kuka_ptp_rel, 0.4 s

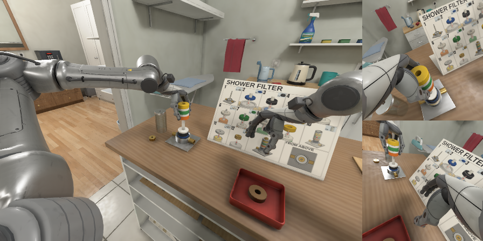R joints 84 40 -50 91 -95 72 -147, 581 68 1004, -16 20 -97, 76 64 1, 68, tips 12 9 134, 26 92 136, 7 93 136, -11 43 71. L joints 122 101 -112 124 93 -48 54, 581 366 1018, 0 -27 -96, -100 0 0, 38, tips 14 -22 134, 26 -76 136, 7 -76 135, -11 -47 60. Torso joints 555. Head 35 28. Camera 129 55 1281, 72 51 -47, 58 -81 0

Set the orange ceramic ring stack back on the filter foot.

L: PTP_REL {A1 -1.77, A2 0.18, A3 -0.59, A4 1.08, A5 -2.45, A6 1.79, A7 1.31}
L: GRIP(22.8)
